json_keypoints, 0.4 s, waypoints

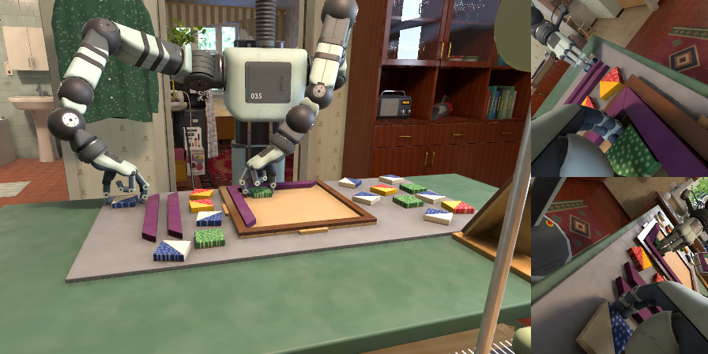R 434 -382 22, 1 0 -100, -9 100 0, 60, tips 12 3 105, 20 76 106, 5 75 106, -9 34 55. L 419 -65 26, 0 0 -100, -12 99 0, 45, tips 13 -9 105, 20 -67 105, 6 -67 105, -8 -36 47. Base. Camera 1228 -172 297, -95 14 -28, 14 99 1
{"right": {"points": [433.6, -381.7, 142.4, 437.8, -421.8, 22.5, 430.9, -341.9, 22.3], "thumb": [12.4, 2.6, 104.8], "index": [20.2, 75.6, 105.6], "middle": [5.0, 75.2, 105.5], "ring": [-8.8, 34.0, 55.1]}, "left": {"points": [419.1, -64.6, 146.3, 414.9, -32.7, 26.2, 422.9, -97.0, 26.3], "thumb": [12.6, -9.4, 104.8], "index": [19.5, -66.8, 105.1], "middle": [5.7, -67.0, 105.2], "ring": [-8.3, -36.1, 46.8]}, "base": [0.0, 0.0, 0.000]}

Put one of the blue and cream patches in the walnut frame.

{"right": {"points": [433.5, -381.8, 142.2, 437.2, -415.4, 22.3, 431.4, -348.4, 22.2], "thumb": [12.4, 10.3, 104.8], "index": [20.2, 68.0, 105.6], "middle": [5.0, 66.5, 105.5], "ring": [-8.9, 34.1, 54.8]}, "left": {"points": [419.1, -64.6, 146.3, 415.8, -39.1, 26.3, 422.2, -90.6, 26.4], "thumb": [12.6, -9.3, 104.8], "index": [19.6, -66.8, 105.1], "middle": [5.7, -67.1, 105.2], "ring": [-8.2, -36.1, 46.8]}}
